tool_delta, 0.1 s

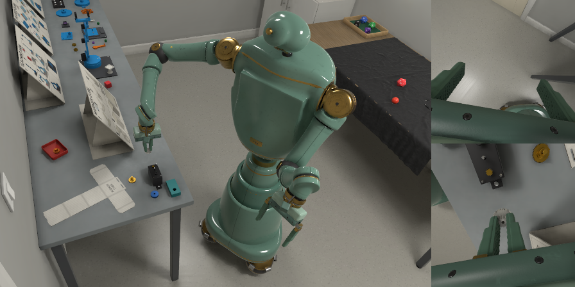R -198 1170 1136, 0 100 0, -94 0 -34, 12. L 274 1016 649, -36 88 -30, -64 0 77, 110. Base. Camera 1280, 6 70 71, 100 -9 0

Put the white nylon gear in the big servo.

R544498501500501497488 L500500500 B500500500
